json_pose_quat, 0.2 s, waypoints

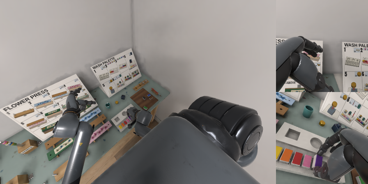R 367 -183 845, 6 13 -99, 98 -17 4, 13, tips 17 26 123, 25 67 125, 6 45 64, -14 43 56. L 548 -7 1073, 42 -64 -65, -91 -29 -30, 96, tips 17 13 122, 29 -106 123, 6 -107 125, -18 -107 121. Base. Camera 108 -47 1534, 48 -38 -79, -62 -78 0
{"right": {"position": [0.367, -0.183, 0.845], "rotation": [0.030, -0.764, -0.642, -0.066], "gripper": 0.013, "thumb": [0.017, 0.026, 0.123], "index": [0.025, 0.067, 0.125], "middle": [0.006, 0.045, 0.064], "ring": [-0.014, 0.043, 0.056]}, "left": {"position": [0.548, -0.007, 1.073], "rotation": [0.121, 0.694, -0.584, 0.403], "gripper": 0.096, "thumb": [0.017, 0.013, 0.122], "index": [0.029, -0.106, 0.123], "middle": [0.006, -0.107, 0.125], "ring": [-0.018, -0.107, 0.121]}, "base": [0.000, 0.000, 0.000]}

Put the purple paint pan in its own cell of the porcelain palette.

{"right": {"position": [0.367, -0.184, 0.840], "rotation": [0.027, -0.755, -0.652, -0.064], "gripper": 0.000, "thumb": [0.019, 0.036, 0.121], "index": [0.025, 0.059, 0.122], "ring": [-0.013, 0.043, 0.056]}, "left": {"position": [0.548, -0.008, 1.073]}}
